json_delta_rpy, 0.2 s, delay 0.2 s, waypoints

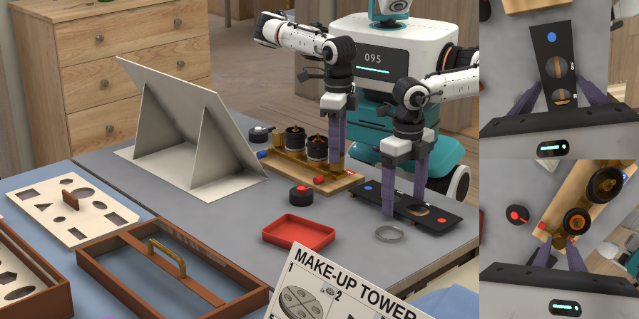R 461 77 74, 0 0 -100, -97 -24 0, 35. L 503 275 20, 0 0 -100, -97 24 0, 96. Base. Camera 1863 886 791, -72 -57 -41, -61 79 -3

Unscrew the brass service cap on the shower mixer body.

{"right": {"position": {"x": -0.1, "y": -0.2, "z": 0.3}, "rotation": {"roll": 0.0, "pitch": 0.0, "yaw": 11.0}, "grip": 0.22}, "left": {"position": {"x": -0.8, "y": 0.5, "z": 8.5}, "rotation": {"roll": 0.0, "pitch": -0.1, "yaw": 0.0}, "grip": 0.80}, "base": {"forward": 0.1, "left": 0.2, "turn_left": 0.0}}
